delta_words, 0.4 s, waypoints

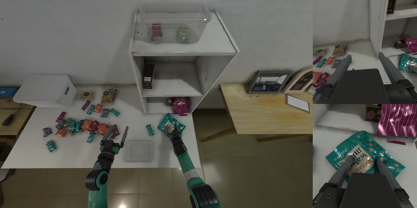R 120 820 212, -7 68 73, 99 0 10, 71. L -211 589 148, 8 37 92, 100 0 -9, 80. Base. Head 0 63. Camera 838, 0 89 46, 100 0 0

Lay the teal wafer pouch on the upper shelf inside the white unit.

R right 1 down 4 near 7 tipnear 1 close 18 L near 1 B500500500
